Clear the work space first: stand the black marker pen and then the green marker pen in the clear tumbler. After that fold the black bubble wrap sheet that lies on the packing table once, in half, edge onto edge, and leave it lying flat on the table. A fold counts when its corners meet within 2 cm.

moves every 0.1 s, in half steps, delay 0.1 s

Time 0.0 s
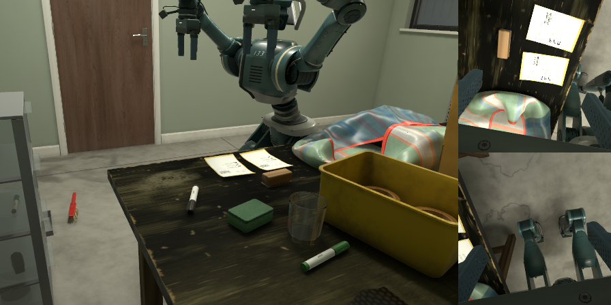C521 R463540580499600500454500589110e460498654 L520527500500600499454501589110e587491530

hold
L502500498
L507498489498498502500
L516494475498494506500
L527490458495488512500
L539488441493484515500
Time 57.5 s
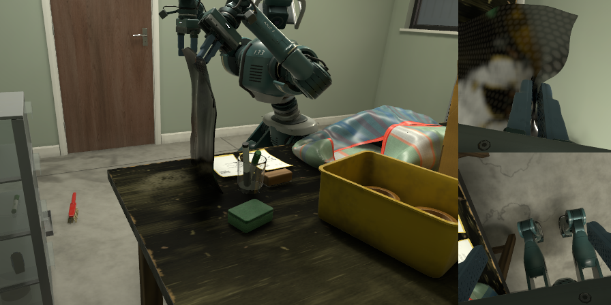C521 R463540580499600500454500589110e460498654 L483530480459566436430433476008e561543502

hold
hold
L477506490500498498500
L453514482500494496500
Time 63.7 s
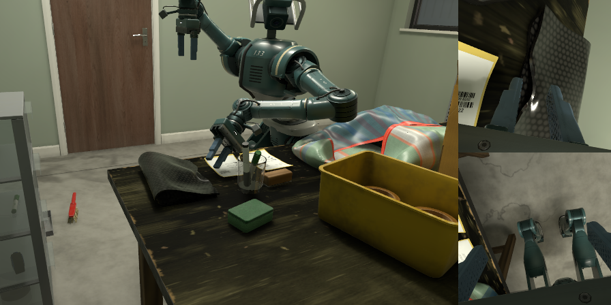C521 R463540580499600500454500589110e460498654 L492603487459557429441424473028e586560506

L449466456507506485500e455500490
L431478434507504485500
L422494424507504487500
L420498422505504488500
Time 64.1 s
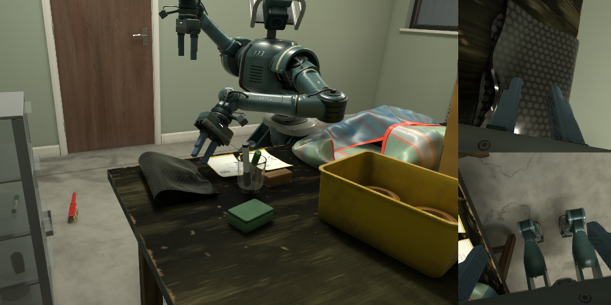C521 R463540580499600500454500589110e460498654 L483597478463564432433431471028e577561504

L418500419503504490500
L418500419503504490500
L420500422503504490500
L422504424503502492500e396496520
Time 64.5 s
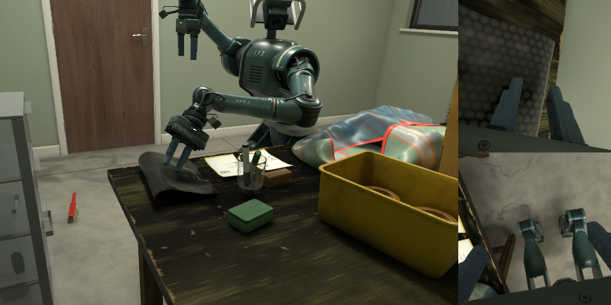C521 R463540580499600500454500589110e460498654 L466597462467569436427438471028e558565505

L442524445502502494500e418496520
L464546467
L483560483500500498500
L493560491
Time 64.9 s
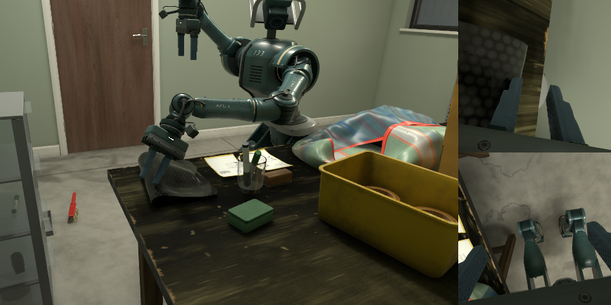C521 R463540580499600500454500589110e460498654 L453601450469572438424442470028e541565509

L498540498
L500512500
L502482500
L500460504500502500500
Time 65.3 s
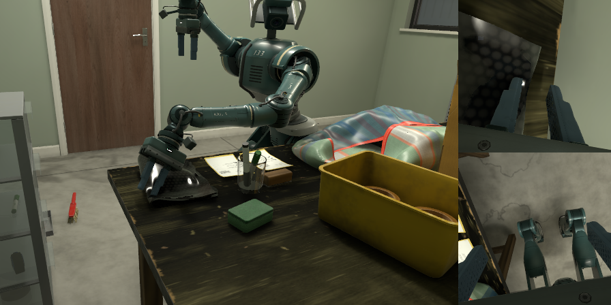C521 R463540580499600500454500589110e460498654 L452609449470572438424443470028e539568510

L488444525506506502500
L476448550516510505500
L466470572521516508500e502488496
L464494579523518510500e502498498
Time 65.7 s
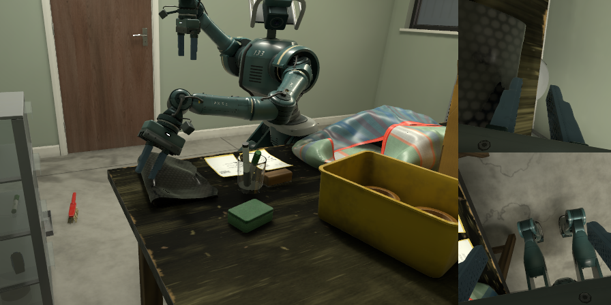C521 R463540580499600500454500589110e460498654 L449599456465576445424443470028e539565509

L471522564517514507500
L481544539512508505500
L493556517
L498552506
